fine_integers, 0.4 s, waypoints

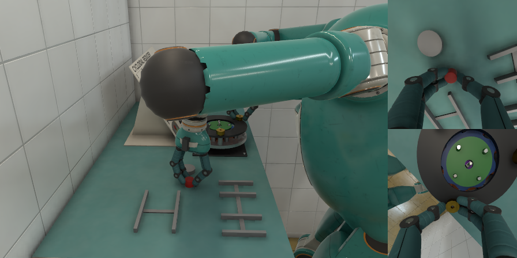R 349 -91 90, 0 0 -100, 98 -18 0, 20, tips 0 -20 145, 12 16 145, -12 18 146. L 364 232 22, 7 0 -100, -100 3 -7, 14, tips 0 15 146, 12 -16 146, -12 -15 147. Base. Camera 41 829 452, 43 -81 -39, -89 -46 0
34901,-9142,9045,24093,20152,30,2030,0,-2044,14453,1151,1636,14535,-1152,1754,14570,36399,23226,2166,-21509,22185,-849,1409,0,1547,14557,1152,-1600,14639,-1152,-1544,14655,0,0,0

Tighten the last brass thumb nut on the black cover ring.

34970,-9325,9059,12269,28916,22,1967,0,-1962,14424,1151,1628,14568,-1151,1681,14547,36418,23233,2155,-21511,22179,-850,0,0,446,14099,1152,-668,14336,-1151,-636,14352,0,-10,-2
